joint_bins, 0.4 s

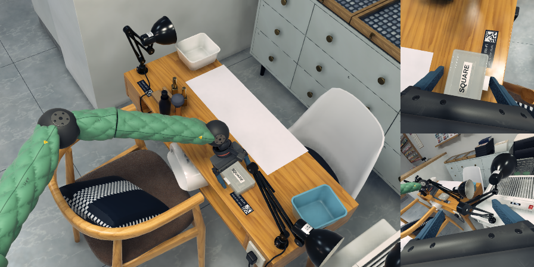R joints 39 51 -24 122 -115 55 15, 784 -233 303, 70 61 -38, 61 -78 -12, 110. L joints 91 45 -110 71 -61 52 -79, 976 348 34, 20 -42 -88, -97 0 -22, 104. Torso joints 578. Camera 356 -243 1373, 37 49 -79, 83 -56 4

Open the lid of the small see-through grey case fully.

128 128 128 128 128 128 128 255 128 128 128 128 128 128 128 183 128
